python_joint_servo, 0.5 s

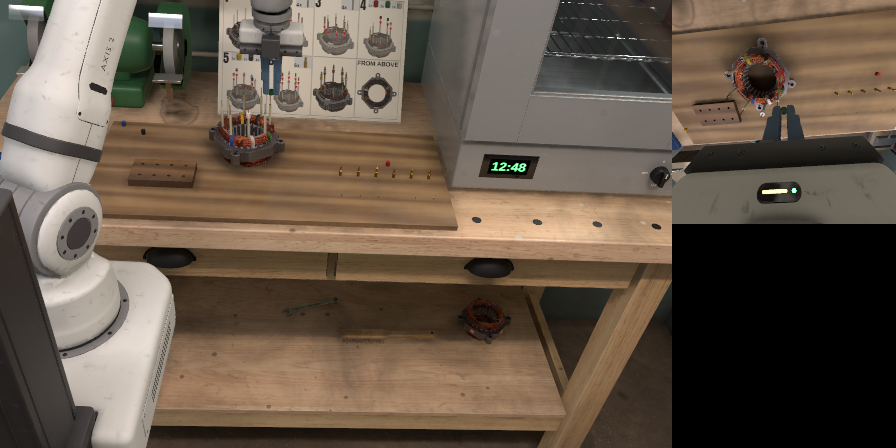R joints 25 31 94 0 55 -26, 569 -242 183, 0 -1 -100, 2 -100 1, 8. Torso joints 569. Base. Camera -548 -306 767, 77 -6 -63, -1 -100 7
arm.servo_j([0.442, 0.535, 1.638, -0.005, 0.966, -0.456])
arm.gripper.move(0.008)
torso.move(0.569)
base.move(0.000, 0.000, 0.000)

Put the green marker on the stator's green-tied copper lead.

arm.servo_j([0.427, 0.523, 1.666, -0.001, 0.953, -0.443])
arm.gripper.move(0.000)
